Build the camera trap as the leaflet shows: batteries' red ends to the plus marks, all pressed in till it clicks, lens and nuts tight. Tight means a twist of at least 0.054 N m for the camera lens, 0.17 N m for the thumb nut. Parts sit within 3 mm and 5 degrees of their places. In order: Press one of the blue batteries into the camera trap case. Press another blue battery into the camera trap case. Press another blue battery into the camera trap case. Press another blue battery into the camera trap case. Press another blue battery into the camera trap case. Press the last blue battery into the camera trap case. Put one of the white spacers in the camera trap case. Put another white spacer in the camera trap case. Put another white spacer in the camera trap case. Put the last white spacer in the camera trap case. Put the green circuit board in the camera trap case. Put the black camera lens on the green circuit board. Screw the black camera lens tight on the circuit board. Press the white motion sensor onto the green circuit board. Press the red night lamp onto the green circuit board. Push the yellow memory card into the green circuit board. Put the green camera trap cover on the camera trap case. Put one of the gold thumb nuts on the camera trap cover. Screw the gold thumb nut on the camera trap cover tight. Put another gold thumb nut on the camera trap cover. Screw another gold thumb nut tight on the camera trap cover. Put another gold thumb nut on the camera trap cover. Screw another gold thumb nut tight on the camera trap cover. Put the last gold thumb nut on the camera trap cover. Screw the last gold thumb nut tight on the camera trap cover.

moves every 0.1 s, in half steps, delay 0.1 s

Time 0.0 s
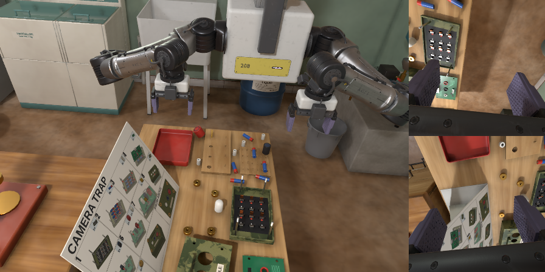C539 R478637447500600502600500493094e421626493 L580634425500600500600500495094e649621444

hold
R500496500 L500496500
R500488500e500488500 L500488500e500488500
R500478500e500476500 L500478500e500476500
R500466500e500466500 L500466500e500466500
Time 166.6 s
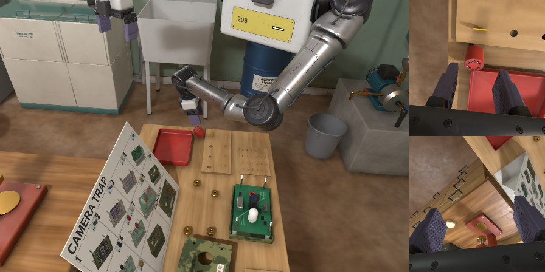C539 R438587468501600502584500445094e411576536 L498680494528596504488507401050e548631442

L500508500
hold
hold
L506520501
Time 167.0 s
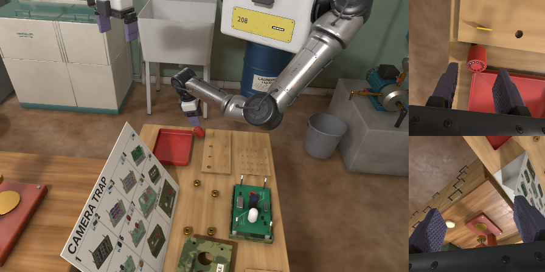C539 R438587468501600502584500445094e411576536 L498682494528596504490507401050e548632443

L510540501498498502500
L512550501
L510546501498498502500
L508540499
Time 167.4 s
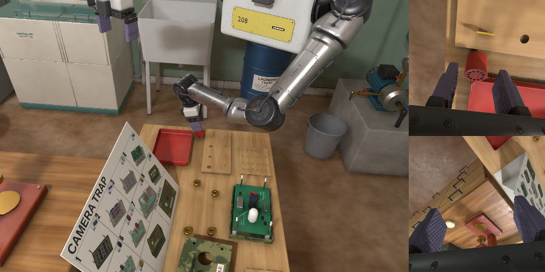C539 R438587468501600502584500445094e411576536 L500691494527596503491506401050e551635445

L508532501
L508524501
L506518501
L502510498
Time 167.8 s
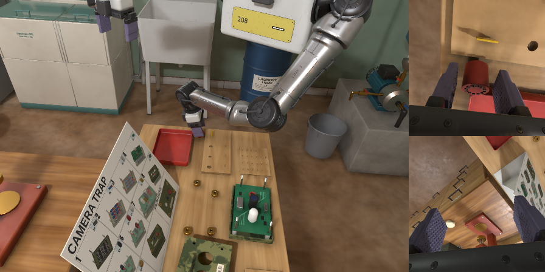C539 R438587468501600502584500445094e411576536 L502696495527596503491506401050e552636446

hold
hold
L500500500500500500479
hold
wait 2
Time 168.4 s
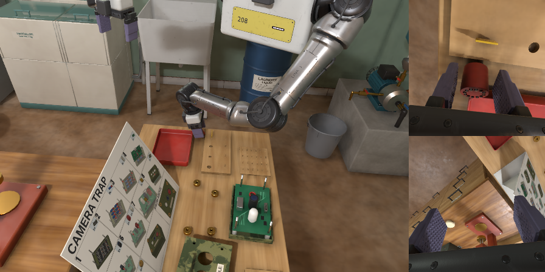C539 R438587468501600502584500445094e411576536 L502697494527596503491506401046e552636446

hold
hold
hold
hold
L500470500500500500492
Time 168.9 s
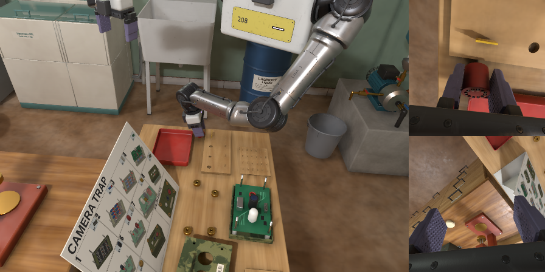C539 R438587468501600502584500445094e411576536 L502697494527596503491506401035e552636446

L498436500
L498412496500498500500
L504406486500496500500e494480465
L518410466499492506500e506472434
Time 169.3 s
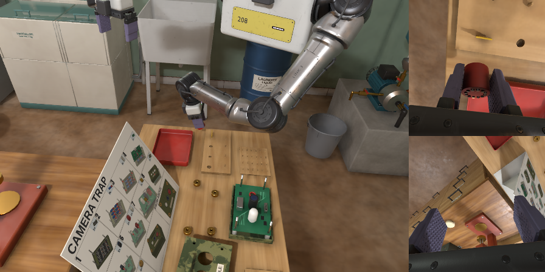C539 R438587468501600502584500445094e411576536 L502681493526597504492506400035e552634441

L534424438499486512500e516454397
L549454407498478516500e549454377
L560478388498472518500e587468383
L564496385498468520500e617484401
